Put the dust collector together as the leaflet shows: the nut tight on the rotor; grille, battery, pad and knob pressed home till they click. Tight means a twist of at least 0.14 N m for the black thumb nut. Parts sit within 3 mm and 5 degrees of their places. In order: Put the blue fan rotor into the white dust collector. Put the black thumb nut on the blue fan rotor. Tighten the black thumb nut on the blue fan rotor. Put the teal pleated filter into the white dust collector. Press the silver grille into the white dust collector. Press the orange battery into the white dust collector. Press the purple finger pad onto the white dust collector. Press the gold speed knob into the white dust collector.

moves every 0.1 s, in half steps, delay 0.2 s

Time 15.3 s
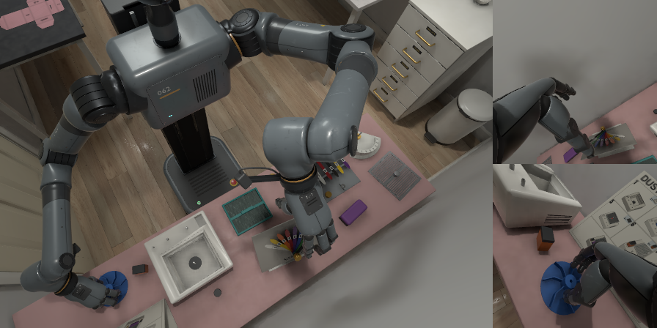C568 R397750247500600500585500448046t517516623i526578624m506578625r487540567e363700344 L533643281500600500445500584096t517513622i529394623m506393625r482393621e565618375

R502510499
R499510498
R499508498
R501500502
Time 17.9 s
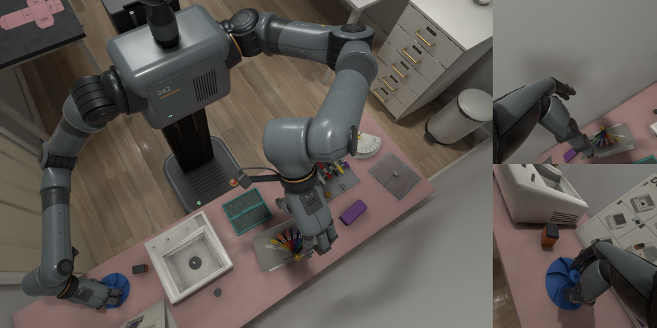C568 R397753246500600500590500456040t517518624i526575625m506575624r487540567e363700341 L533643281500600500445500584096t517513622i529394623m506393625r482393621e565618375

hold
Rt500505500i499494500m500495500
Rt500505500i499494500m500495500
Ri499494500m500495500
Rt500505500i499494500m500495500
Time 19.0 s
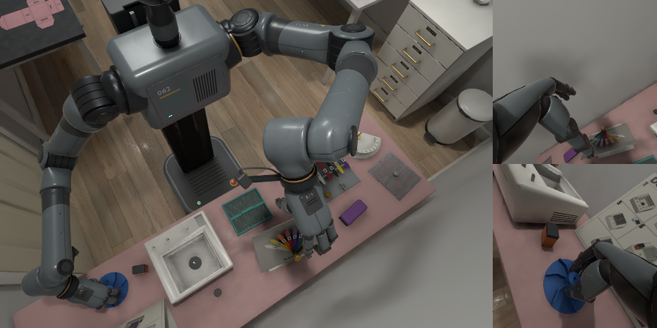C568 R397753246500600500590500456022t517527623i525565625m506565624r487540565e363700341 L533643281500600500445500584096t517513622i529394623m506393625r482393621e565618375

R501478502t502518495r500500497
R503460503i499488496
R512444505r500500497
R521434508500498500500
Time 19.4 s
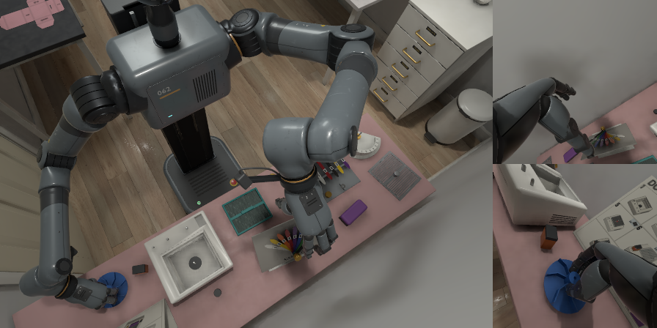C568 R397748247500600500590500456021t516528623i525565625m506565624r487540561e362699342 L533643281500600500445500584096t517513622i529394623m506393625r482393621e565618375

R526432511
R531434512500498500500i499489497r500501498
R532436511500498500500
R534440511500496500500
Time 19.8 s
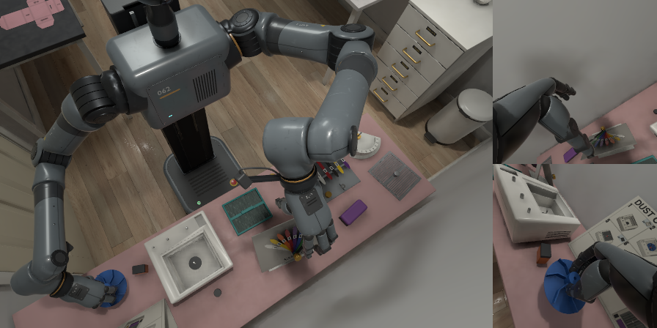C568 R403734249500600500590500457021t516527623i525564625m506564624r487540559e360696342 L533643281500600500445500584096t517513622i529394623m506393625r482393621e565618375

R539446512r500501499
R546456514502496499500
R552468514
R559480516500496500500
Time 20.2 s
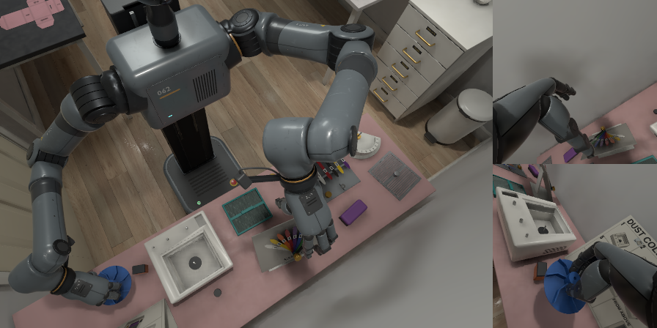C568 R411722251500600500591500459021t516528623i525564625m506564624r487542557e359694340 L533643281500600500445500584096t517513622i529394623m506393625r482393621e565618375

R565488516500494500500
R570494517500494500500
R567498516499494498500
R568498518499494498500
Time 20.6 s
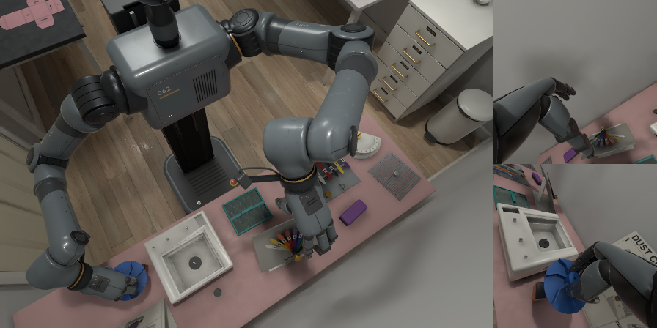C568 R425719255499600500593501462021t516528623i525564625m506564624r487542557e361695336 L533643281500600500445500584096t517513622i529394623m506393625r482393621e565618375

R570496517500494500500
R566494518500496500500
R559492516499496498500
R548494513
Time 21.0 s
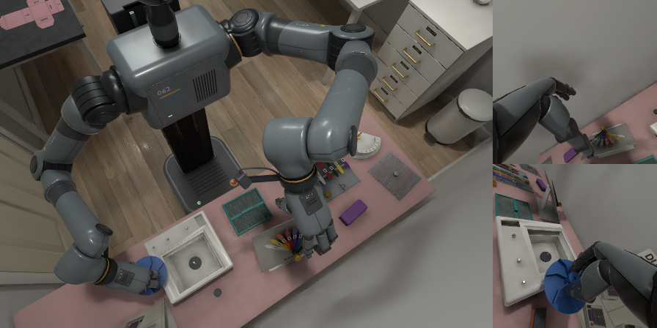C568 R440719258499600500594501466021t516528623i525564625m506564624r487542557e364696331 L533643281500600500445500584096t517513622i529394623m506393625r482393621e565618375

R534496511500498500500
R520498505500498500500
R507500502
hold
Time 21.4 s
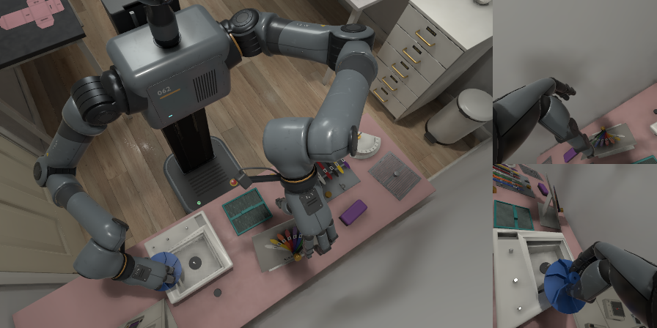C568 R448718261499600500595501468021t516528623i525564625m506564624r487542557e367696328 L533643281500600500445500584096t517513622i529394623m506393625r482393621e565618375

hold
hold
R512502505
R526504509502498499500
R542508515502496499500
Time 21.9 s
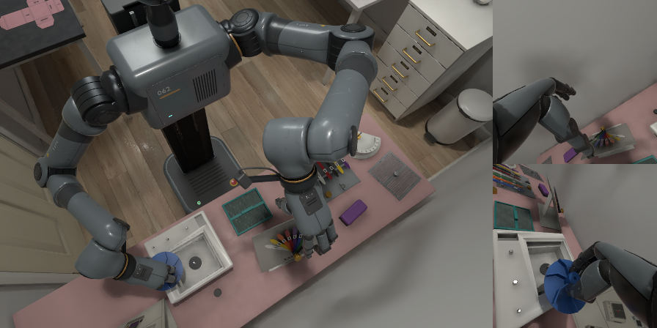C568 R449718261500600500595500468021t516528623i525564625m506564624r487542557e367697328 L533643281500600500445500584096t517513622i529394623m506393625r482393621e565618375

R552510520501496498500t504517495i499488496r500501499
R556514521501496498500
R552516520501496498500
R541520517499496498500
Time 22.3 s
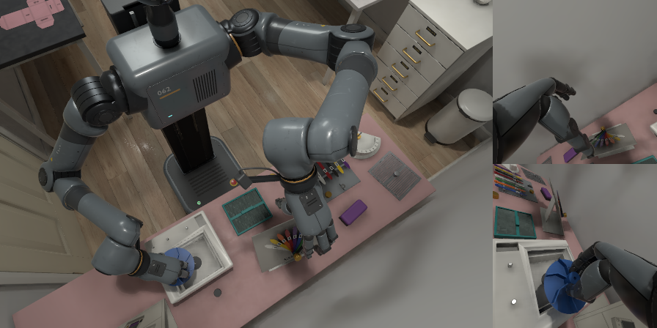C568 R459721265501600502596500471020t517527623i525564625m506564624r486543557e371698325 L533643281500600500445500584096t517513622i529394623m506393625r482393621e565618375

R529522512
R514522506
R505518503
R498512501
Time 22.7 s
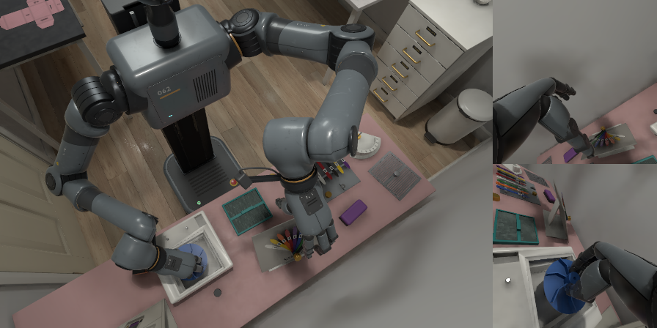C568 R466725267501600502596499473020t518527623i525564625m506564624r486543556e374700324 L533643281500600500445500584096t517513622i529394623m506393625r482393621e565618375

hold
Rt501518495m500494498
hold
hold
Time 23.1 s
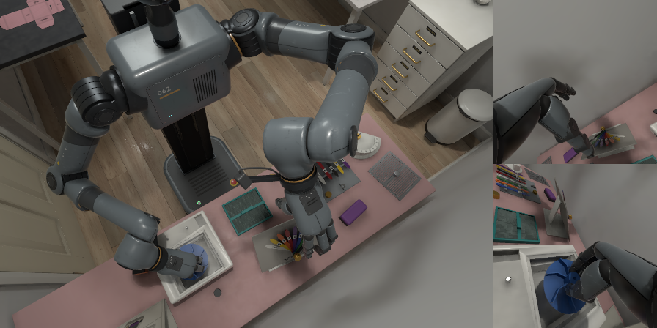C568 R465727267501600502596499473020t518527623i525564625m506564624r486543556e374701325 L533643281500600500445500584096t517513622i529394623m506393625r482393621e565618375

R502504501
R501508502e506506505
R500510500
R500512500
